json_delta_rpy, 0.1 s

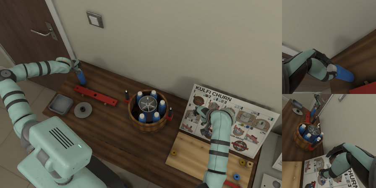R 586 -244 289, 0 1 -100, 48 88 1, 40, tips 12 13 105, 17 65 105, 3 65 105. L 500 512 138, 0 0 -100, -87 -49 0, 18, tips 13 -23 104, 18 -55 105, 3 -54 105. Base. Camera 64 -359 1352, 38 33 -86, 61 -79 -4

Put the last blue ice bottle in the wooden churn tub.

{"left": {"position": {"x": -0.1, "y": -9.1, "z": 10.3}, "grip": 0.04}}
